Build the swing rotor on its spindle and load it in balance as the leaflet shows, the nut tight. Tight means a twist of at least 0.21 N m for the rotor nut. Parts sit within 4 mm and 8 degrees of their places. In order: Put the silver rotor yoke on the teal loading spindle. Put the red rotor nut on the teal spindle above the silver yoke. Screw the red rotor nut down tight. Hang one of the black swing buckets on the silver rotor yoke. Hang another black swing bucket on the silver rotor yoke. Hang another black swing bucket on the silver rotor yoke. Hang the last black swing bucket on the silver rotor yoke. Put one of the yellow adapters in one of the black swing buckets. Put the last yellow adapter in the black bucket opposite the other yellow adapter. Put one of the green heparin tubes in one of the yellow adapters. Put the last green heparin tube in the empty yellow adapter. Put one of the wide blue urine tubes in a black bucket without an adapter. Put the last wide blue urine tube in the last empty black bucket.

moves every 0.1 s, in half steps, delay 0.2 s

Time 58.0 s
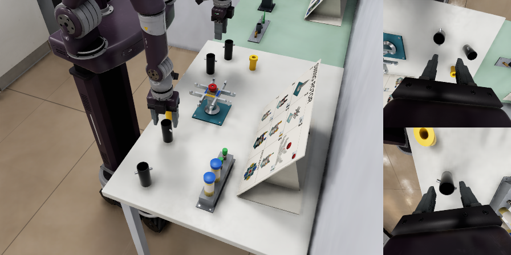C547 R471710453500600500598500479058e462584457 L524687554500600500541500591044e506562556

hold
hold
hold
R497496500
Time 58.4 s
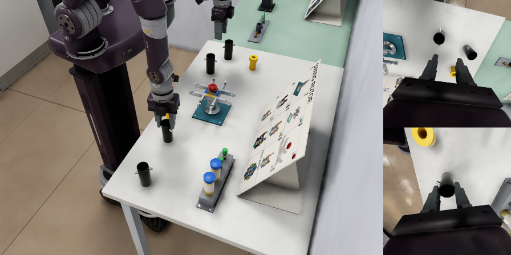C547 R471711453500600500598500479035e463585457 L524687554500600500541500591044e506562556

R496482502
R499464501
R506434505500496500500
R520408510500492500500
R538404521500486500500
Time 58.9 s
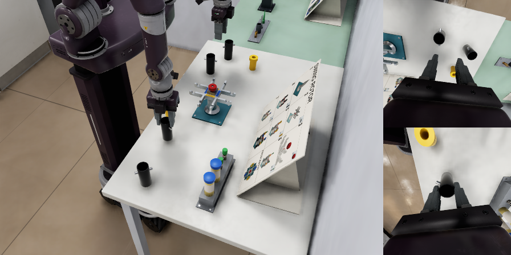C547 R471706453500600500598500479035e459577460 L524687554500600500541500591044e506562556

R555412531501480501500
R570432539501476501500
R581450544501472501500
R587464547503470500500
